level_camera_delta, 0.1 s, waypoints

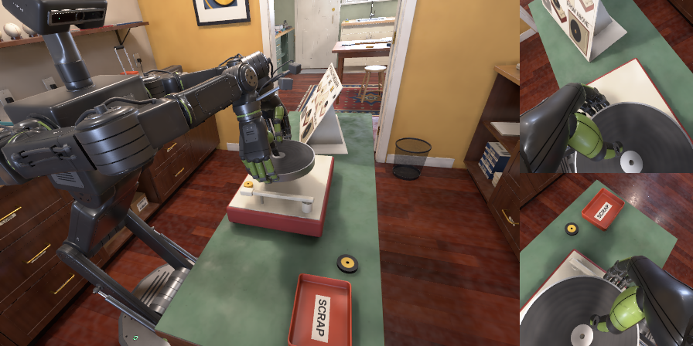R 5 353 574, 32 87 38, -12 43 -89, 61, tips 15 9 124, 21 85 125, 4 85 125, -12 84 122, -26 82 111. L 39 353 715, 10 87 -48, -31 -43 -84, 61, tips 15 -9 124, 21 -85 126, 4 -85 125, -12 -85 122, -27 -84 111. Base. Camera 1377, -5 55 84, 100 9 0

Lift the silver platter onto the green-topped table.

R489499488502492500485t500501500i500485499m500484497r500500500l499505498 L488499468497495499486t500500500i500515499m500515497r500501500l500498499 B500500500
